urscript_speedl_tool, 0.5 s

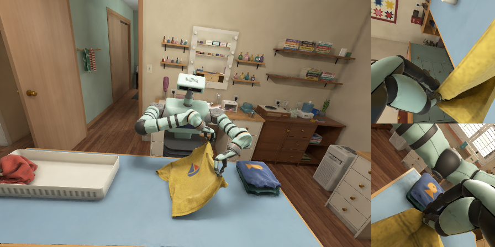R 202 497 888, 18 98 2, 98 -18 8, 0, tips 15 41 102, 19 49 107, 3 42 104. L 215 498 594, 1 87 -50, 96 13 24, 0, tips 12 -41 101, 19 -47 106, 2 -42 104. Base. Camera 1514, 5 41 91, 99 -11 0

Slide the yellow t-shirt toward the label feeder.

speedl(in_tool([-0.005, 0.071, -0.173, -0.35, -0.01, 0.00]), a=5) # right
rq_move(255) # right
set_thumb([0.000, 0.000, 0.000]) # right
set_index([0.000, 0.000, 0.000]) # right
set_middle([0.000, 0.000, 0.000]) # right
speedl(in_tool([-0.105, 0.021, -0.152, 0.16, -0.28, -0.09]), a=5) # left
rq_move(255) # left
set_thumb([0.000, 0.000, 0.000]) # left
set_index([0.000, 0.000, 0.000]) # left
set_middle([0.000, 0.000, 0.000]) # left
set_base([0.000, 0.000, 0.000])
